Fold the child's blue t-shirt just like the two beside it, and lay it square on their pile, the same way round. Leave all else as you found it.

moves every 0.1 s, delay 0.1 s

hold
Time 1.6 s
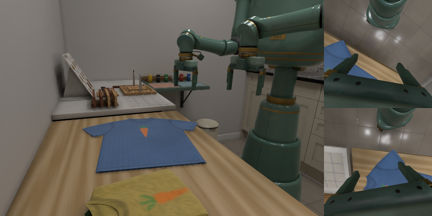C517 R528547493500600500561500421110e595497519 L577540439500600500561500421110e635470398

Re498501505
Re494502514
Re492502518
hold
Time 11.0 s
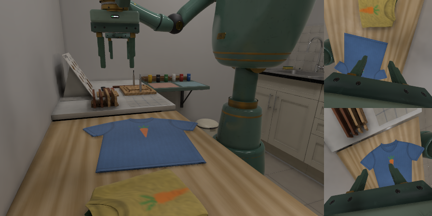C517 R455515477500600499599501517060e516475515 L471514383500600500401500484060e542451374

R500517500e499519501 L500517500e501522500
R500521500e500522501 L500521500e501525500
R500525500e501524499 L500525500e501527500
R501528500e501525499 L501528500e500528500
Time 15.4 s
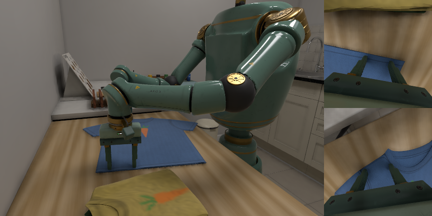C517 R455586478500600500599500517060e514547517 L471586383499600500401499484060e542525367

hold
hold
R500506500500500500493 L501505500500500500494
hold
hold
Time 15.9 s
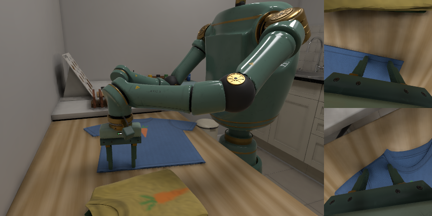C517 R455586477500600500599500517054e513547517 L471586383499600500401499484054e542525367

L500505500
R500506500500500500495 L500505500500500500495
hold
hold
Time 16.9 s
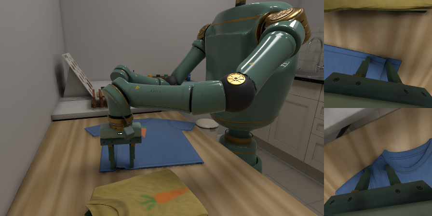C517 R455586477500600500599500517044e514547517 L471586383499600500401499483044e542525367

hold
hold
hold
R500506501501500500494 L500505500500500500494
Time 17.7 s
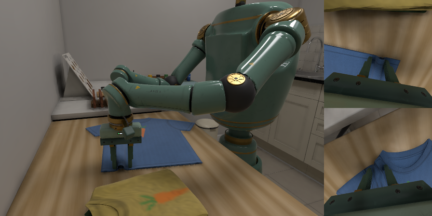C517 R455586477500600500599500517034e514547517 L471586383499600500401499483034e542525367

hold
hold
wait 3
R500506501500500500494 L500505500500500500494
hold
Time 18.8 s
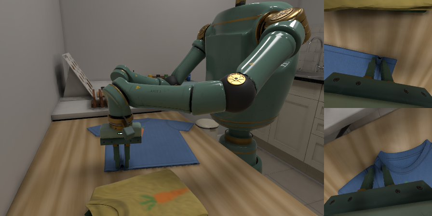C517 R455586477500600500599500517020e514547517 L471586383499600500401499483016e542526367

hold
L501505500
R500506501500500500493 L501505500500500499494
hold
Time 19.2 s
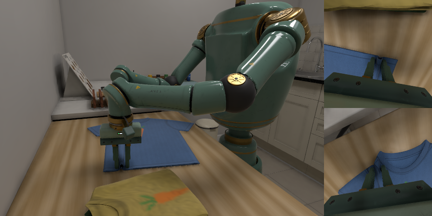C517 R455586477500600500599500517014e514547517 L471586383499600500401499483014e542526367

hold
hold
R500506501500500500496 L501505499500500500495
hold
hold
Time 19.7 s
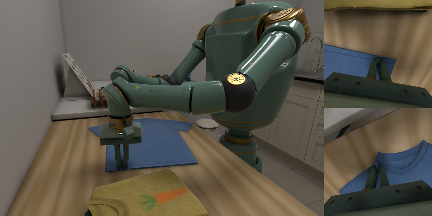C517 R455586477500600499599501517010e514548517 L471586383499600500401499483009e542526367

hold
R500506501501500500497 L500505499500500499497
R500506501501500500497
hold
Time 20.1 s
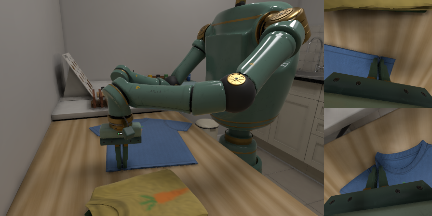C517 R455586477499600500599501517007e514548517 L471586383499600500401499483005e542525367

hold
hold
L501505500499500500490
hold
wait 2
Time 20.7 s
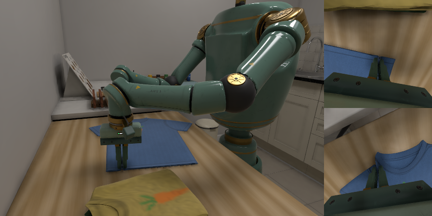C517 R455586477499600500599501517007e514548517 L471586383499600499401499483004e542526367

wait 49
R500501501 L501500499
R500495501 L500494499
R500488501 L500488500
R500482500 L501483501
R500481500 L501481500
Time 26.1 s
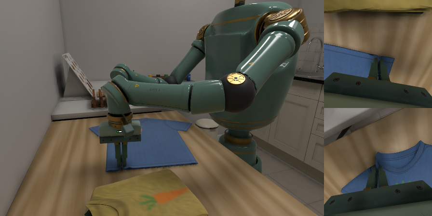C517 R455583478500600500599500517006e512546519 L471583383499600499401499483004e542524365

R500482500e489491509 L500482500
R500485500 L500485500
R501487500 L501487500
R501493500
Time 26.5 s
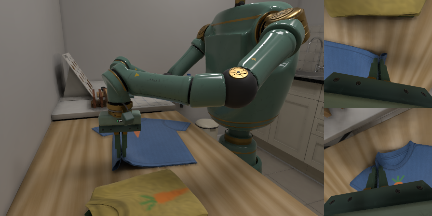C517 R455576477499600500599501517006e508543522 L471575383499600499401499483004e541521363

L501497500
hold
hold
R501499500
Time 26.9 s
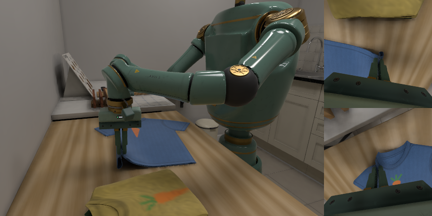C517 R455575477500600500599500517006e508543522 L471574383499600499401499483004e541521363

hold
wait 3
R500499501 L500499500
R500495501e503497496 L500495500e500495500
R500490500e507493491 L500489500e501489501
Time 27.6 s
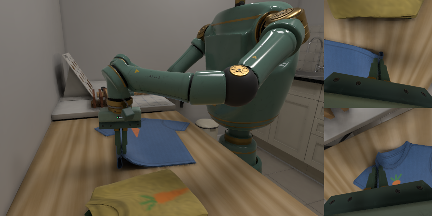C517 R455574477500600500599500517006e507543522 L471574383499600499401499483004e541521363

R501485500e509488488 L501484500e502483502
R501481500e509483488 L501481500e502480504
R501477500500500501500e508479489 L500477500500500501500e502477504
R501474500e507477491 L500474500e502475503
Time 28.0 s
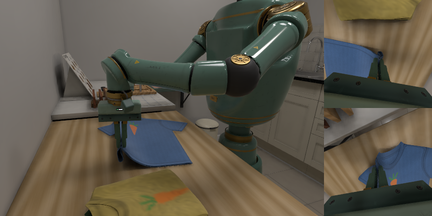C517 R455567477499600500599501517006e511535517 L471566383499600499401499483004e542511365

R501474500e506476491 L501474500e501475503
R500476500e505476490 L501476501e501476504
R500477500e506477490 L500478501e501477505
R500478501e506477491 L500478500e501478505
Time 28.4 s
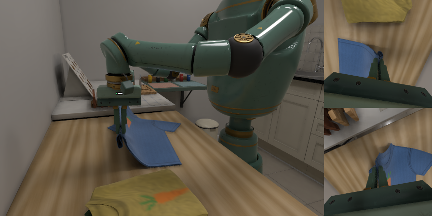C517 R455556477499600500599501517006e514525513 L471556383499600499401499483004e542501366

R501479500e506477491 L501478500e501478504
R501480500e506477491 L501479500e501478504
R501479500e506477491 L501479500e501478505
R500478500e505476491 L500478500e501477504
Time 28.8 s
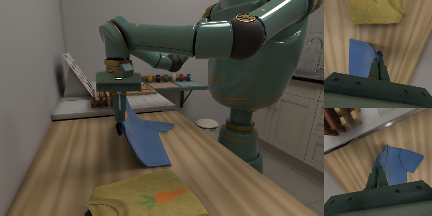C517 R455547477499600500599501517006e516515509 L471547383499600499401499483004e543491368

R500478501e505476491 L500479500e501478504
R501478501e505476491 L501479500e501478504
R501478500e505475491 L501478500e501478504
R500477500e504474491 L501476500e500477504
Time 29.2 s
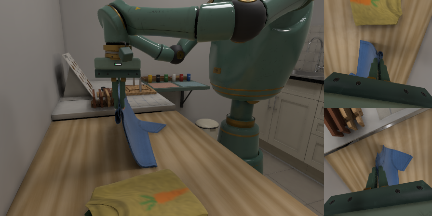C517 R455539478499600500599501517006e518507506 L471539383499600500401499483004e543484370

R501479500e504475491 L501479500e500478504
R500478500e504475491 L500478500e500477504
R501478500e504475491 L500478500e500478504
R500477501e503474492 L500477500500500500500e500477504
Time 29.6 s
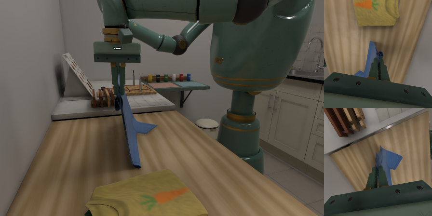C517 R455530477499600500599501517006e520496503 L471529383499600500401499483004e543474371

R501478500e503474491 L501478500e500478504
R501478500e503474491 L501478501e500478503
R501478500e503474491 L501479501e500479503
R500477501e503473491 L500477500e500478503
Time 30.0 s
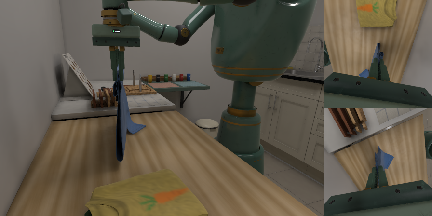C517 R455519477499600500599501517006e522483498 L471519383499600500401499483004e543462373

R500478500e503473490 L500478500e500479503
R501482500e504474490 L501482500e500480504
R501486500e504476491 L501487500e500484504
R501491501e503483492 L500491500e500491502
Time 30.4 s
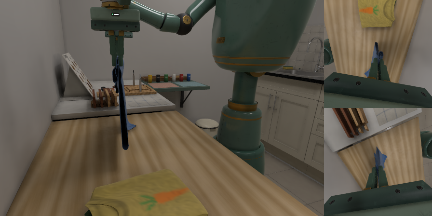C517 R455512477499600500599501517006e524474495 L471511383499600500401499483004e544456374

R501496500e501492491 L500495500
hold
hold
R500498500500500500500
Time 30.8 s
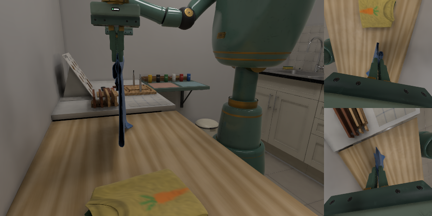C517 R455510477499600500599501517006e525470492 L471509383499600500401499483004e544453375

hold
hold
hold
hold
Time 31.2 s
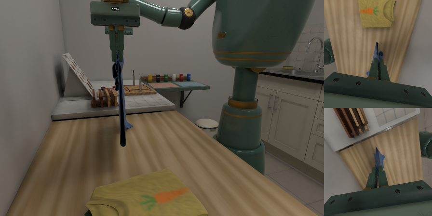C517 R455510477499600500599501517006e525470492 L471509383499600500401499483004e544453375

hold
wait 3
R497494499500500501500e497500504 L498494499499500502500
R494488497499500503500e495500507 L496488498499500504500
R490484495498499505500e494499508 L493484496499499505500
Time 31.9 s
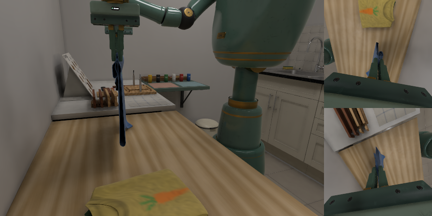C517 R455509477499600500599501517006e524470493 L471508383498600499401498483004e544453375

R488483494498499507500e493498507 L491483495498499506500
R486482492498499508500e493497506 L490483493498499507500
R484482491498498509500e493496505 L489483492498499509500
R481484489497498509500e493495504 L487485490497498510500
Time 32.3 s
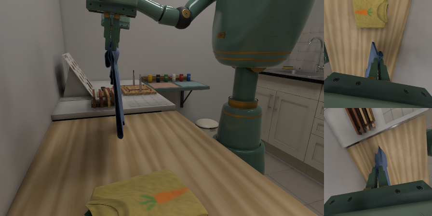C517 R449502474490599497598511518006e521469496 L467502381490599496402489482004e544451372

R479487489497498510500e493495503 L486487490497498511500
R477491489497498511500e495496503 L484490490497498511500
R475493489497497512500e496496501 L483493489497498512500
R473494488497497513500e498495498 L483495489497497513500
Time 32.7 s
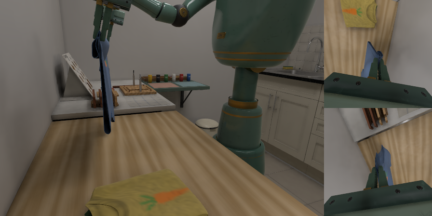C517 R439496469474596492594527521006e518466497 L460496376473596491406472480004e546450369

R472495488496497514500 L483495489498497514500
R472496486497497514500 L482496488498497513500
R472497485497497513500 L482497488497497513500
R472498486498497513500 L482497489497497513500
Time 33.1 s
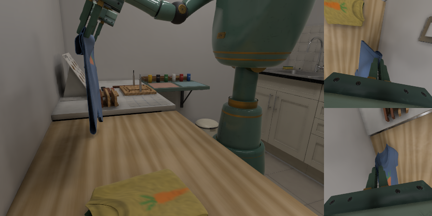C517 R429495464459590487587543523006e517463496 L453495371459590487413457478004e548451368

R473498487498497513500 L483498490498498512500
R477498488498498511500 L485498490499498511500
R482497490498498509500 L489498492499498510500
R490498494499499506500 L494499495
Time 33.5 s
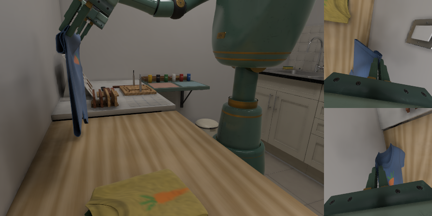C517 R417494457444581482577559524006e514457494 L445494366443580482423441476004e549453368

hold
R500500500
hold
hold
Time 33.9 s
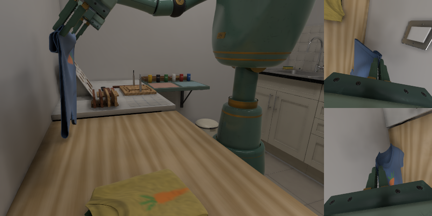C517 R415494456442579481575562524006e514457493 L444494365441578481425438476004e549453368

hold
hold
R501499501
R501499502
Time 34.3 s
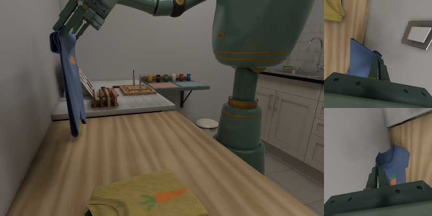C517 R415494456441579481575562524006e514457493 L444494365441579481425438476004e549453368

hold
hold
hold
hold
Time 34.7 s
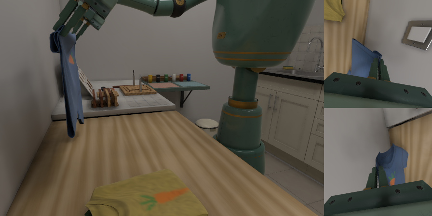C517 R415494456441579481575562524006e514457494 L444494365441579481425438476004e549453368

hold
hold
hold
hold
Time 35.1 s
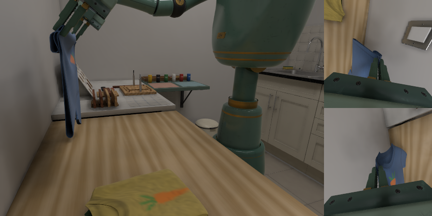C517 R415494456441579481575562524006e514457494 L444494365441579481425438476004e549453368

hold
hold
hold
hold
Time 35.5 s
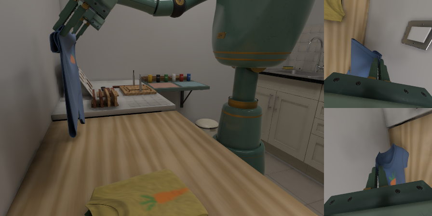C517 R415494456441579481575562524006e514457494 L444494365441579481425438476004e549453368

hold
hold
hold
hold
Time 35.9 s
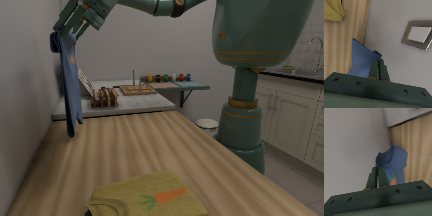C517 R415494456441579481575562524006e514457494 L444494365441579481425438476004e549453368

R506503502 L506503502
R512507503 L512506504
R515510504 L516509504
R516510505e515522503 L517510504
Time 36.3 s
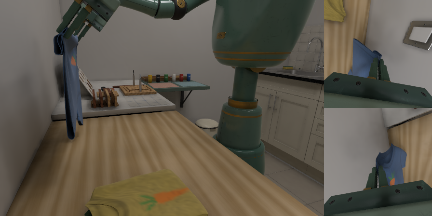C517 R418496457441579481575562524006e518463493 L447496366441579481425438476004e552456366

R518511505e515524507 L517512505
R519512506e516524510 L518512507
R520514507e517522509 L519513507
R521515506e517522510 L521514507
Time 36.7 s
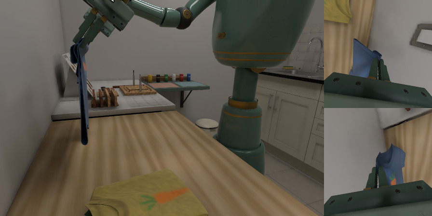C517 R424500459441579481575562524006e523471496 L454500368441578481425438476004e557459364

R522515506e517522513 L523515506
R522516507e519521512 L523516506
R522517508e520519512 L523518507
R523519508e519520516 L524520507
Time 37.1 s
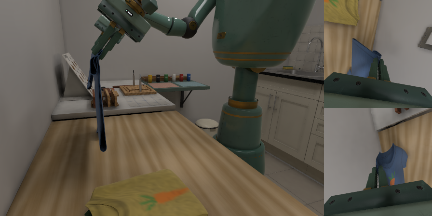C517 R433507462441579481575562524006e531480501 L463507371441578481425438476004e565463361

R524519508e521519516 L524520507
R525520508e522517516 L524520507
R526520507e524516515 L525520508500499501500
R526521508e524515516 L526520507
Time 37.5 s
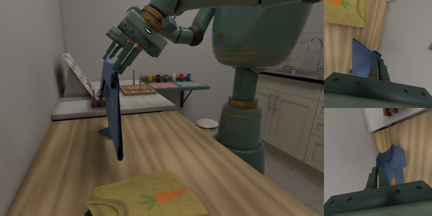C517 R444515466441579481575562524006e539488507 L473516374441579481425438476004e573467359

R526521507500500501500e523514518 L526521507
R526522507e524513518 L525522507
R527524508e526512514 L526523508
R526523509e527510512 L527523509
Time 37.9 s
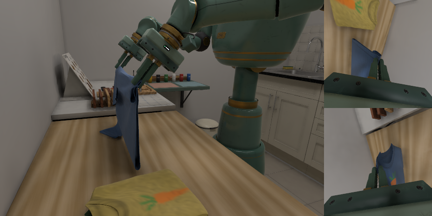C517 R455525469440578481574563524006e549494515 L484525378441578480426438476004e581470358

R526523509e525508515 L527523508500500501500
R526523508e526506514 L526524507
R526524508500500501500e527505511 L525524507
R525524508 L525524507499500501500
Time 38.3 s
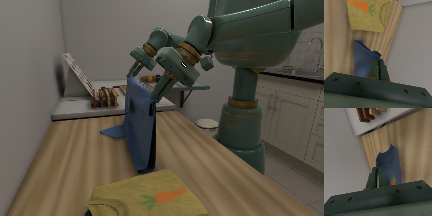C517 R466535473441578481574562524006e560498521 L495535381440578481426437476004e589474358

R525524508 L526524508
R526523508e523502512 L526524508
R525523507e521501513 L525523507
R524524507500500501500e518501514 L524524507
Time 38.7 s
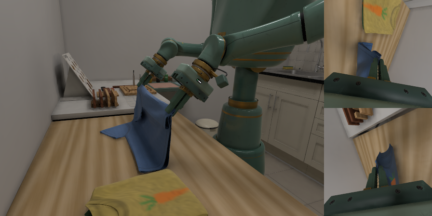C517 R478546477440578481574563524006e573499526 L507547385440577480427436476004e598478361

R523524507 L522524507500500501500
R523524507 L522523507
R523524507499500500500 L523523506
R521522507 L521521506
